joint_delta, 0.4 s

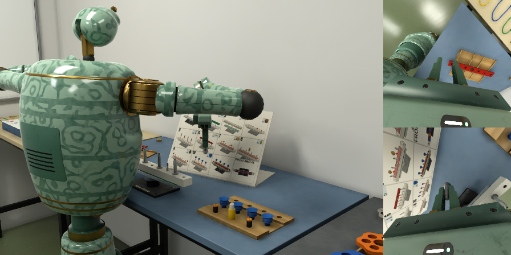R joints 86 55 -82 121 -133 114 -91, 406 -232 159, 0 -1 -100, -88 -47 0, 11. L joints 93 88 -74 140 142 -122 15, 289 342 228, -1 0 -100, 99 17 -1, 26. Torso joints 357. Base. Camera -916 -1044 586, 81 54 -23, 55 -84 -1

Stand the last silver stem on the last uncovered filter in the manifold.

R536331505466499550607489 L500501500500500501499500 B500500500
